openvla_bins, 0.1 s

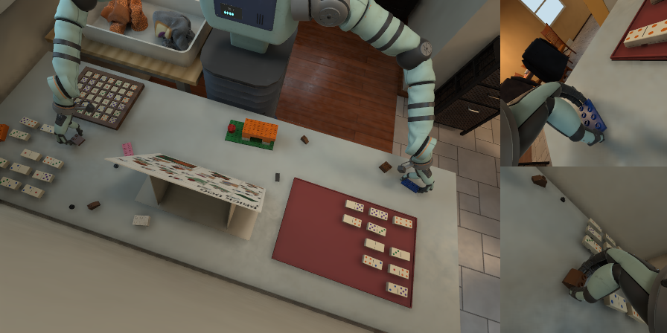R -647 -106 912, -6 39 92, -54 76 -36, 28, tips 13 20 104, 18 60 105, 3 61 105. L 613 70 931, -4 41 91, -79 -57 22, 58, tips 13 -2 104, 18 -72 105, 3 -73 105. Base. Camera 1597, 6 -39 -92

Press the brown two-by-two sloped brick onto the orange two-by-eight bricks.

128 128 128 128 128 128 39 128 128 128 128 128 128 128 128 128 128 128 128 128 128 128 134 128 128 128 128 128 128 128 128 128 128 128 128
